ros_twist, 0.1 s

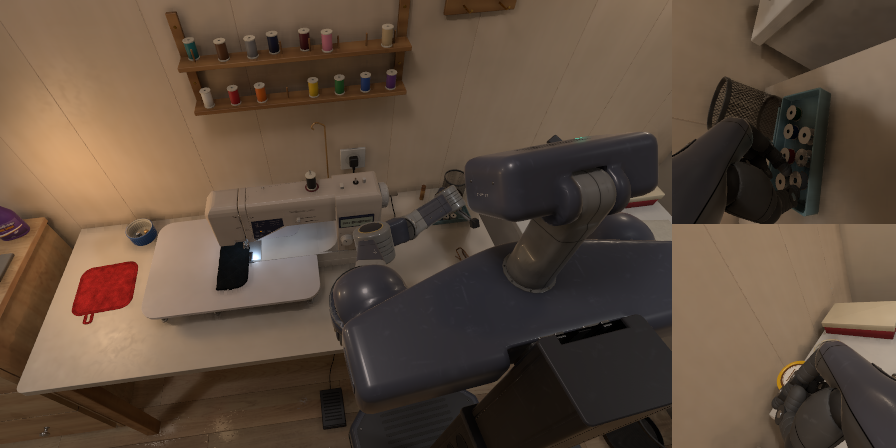R 501 -385 1031, 83 18 -52, 21 -98 -1, 0, tips 22 44 80, 17 48 125, 6 44 75, -10 40 66, -22 38 59. L 578 -200 767, 27 21 -94, -62 78 0, 3, tips 15 -34 124, 15 -60 125, 6 -43 74, -10 -40 66, -22 -39 60. Base. Camera -182 304 1749, 63 -11 -77, -22 -97 -4

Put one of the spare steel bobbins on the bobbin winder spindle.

right_twist: {linear: {x: 0.000, y: 0.000, z: 0.000}, angular: {x: 0.00, y: 0.00, z: 0.00}}
right_gripper: {position: 0.000}
right_thumb: {thumb_x: 0.000, thumb_y: 0.000, thumb_z: 0.000}
right_index: {index_x: 0.000, index_y: 0.000, index_z: 0.000}
right_middle: {middle_x: 0.000, middle_y: 0.000, middle_z: 0.000}
right_ring: {ring_x: 0.000, ring_y: 0.000, ring_z: 0.000}
right_little: {little_x: 0.000, little_y: 0.000, little_z: 0.000}
left_twist: {linear: {x: -0.001, y: -0.001, z: 0.013}, angular: {x: 0.00, y: 0.00, z: 0.00}}
left_gripper: {position: 0.000}
left_thumb: {thumb_x: 0.004, thumb_y: -0.017, thumb_z: 0.001}
left_index: {index_x: 0.000, index_y: -0.009, index_z: 0.000}
left_middle: {middle_x: 0.000, middle_y: 0.000, middle_z: 0.000}
left_ring: {ring_x: 0.000, ring_y: 0.000, ring_z: 0.000}
left_little: {little_x: 0.000, little_y: 0.000, little_z: 0.000}
cmd_vel: {linear: {x: 0.000, y: 0.000}, angular: {z: 0.00}}
